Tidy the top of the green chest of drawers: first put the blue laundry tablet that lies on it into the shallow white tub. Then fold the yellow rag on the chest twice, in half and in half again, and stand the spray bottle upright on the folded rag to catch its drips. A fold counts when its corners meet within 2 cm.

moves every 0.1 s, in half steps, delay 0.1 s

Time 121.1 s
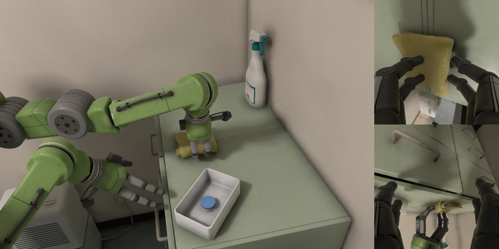C536 R453643381547577542433500574126t518426647i518574647m482574647r482426647e372627307 L493641414494593537512537408051t518534646i518468646m482467646r482532646e420592395

L497496500493500499500t500499500r500501500
L497494503492500497500
L499494501490500499500r500498500
L499492501489500497500
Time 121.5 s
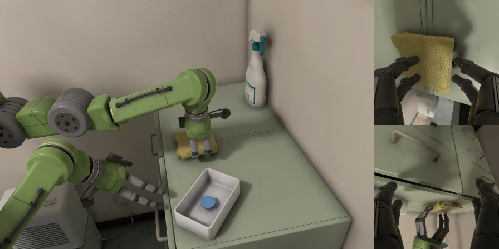C536 R453643381547577542433500574126t518426647i518574647m482574647r482426647e372627307 L493641415495595532512532406056t518536646i518464646m482464646r482536646e420592397

L497492503487500499500
L496492504487500499500
L497490506487500499500
L497492506490500499500
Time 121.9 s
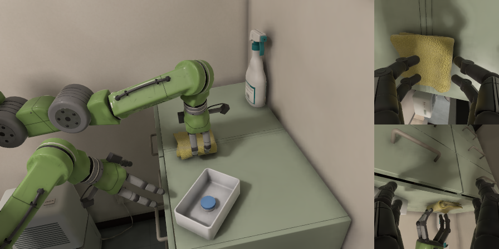C536 R453643381547577542433500574126t518426647i518574647m482574647r482426647e372627307 L493639415496597523513524404055t518535646i518464646m482464646r482536646e419591399

L497490508490500499500
L496488510490500499500
L494488511490500499500
L494490511492500497500
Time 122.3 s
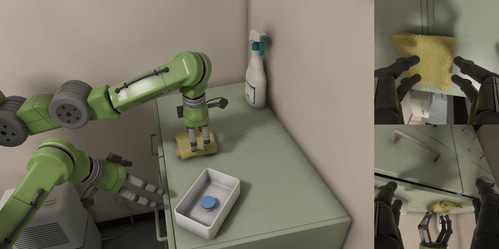C536 R453643381547577542433500574126t518426647i518574647m482574647r482426647e372627307 L493638417497599516513517402055t518535646i518464646m482464646r482536646e419589402

L496490510493500499500
L496492507493500499500
L497494506
L497498503
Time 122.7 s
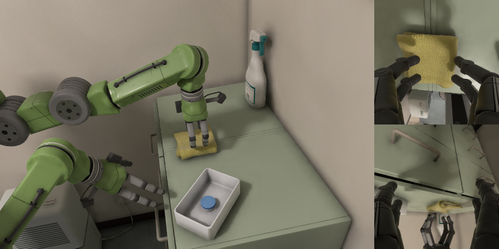C536 R453643381547577542433500574126t518426647i518574647m482574647r482426647e372627307 L493636418499599511513511401055t518535646i518464646m482464646r482536646e418588405

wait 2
L499498499
Lt500503500i500497500m500497500r500503500
L499498499499500501500t500507500i500493500m500493500r500507500
L497500497497500500500
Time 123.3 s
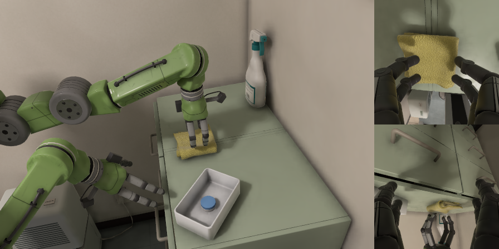C536 R453643381547577542433500574126t518426647i518574647m482574647r482426647e372627307 L493636419498599511513511401058t518537646i518463646m482463646r482537646e418588405

L497502494496500499500
L499504493496500499500
L500504492494500500500
L500504492494500500500
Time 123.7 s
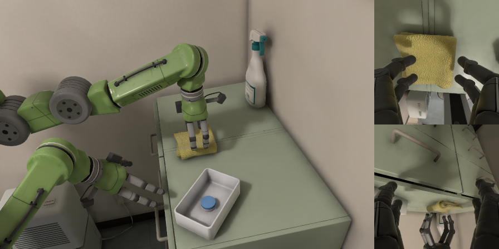C536 R453643381547577542433500574126t518426647i518574647m482574647r482426647e372627307 L493637418499600508513508401069t518542646i518458646m482457646r482542646e418588405

L499508493496500499500
L497512494496500499500
L499516496
L499518499
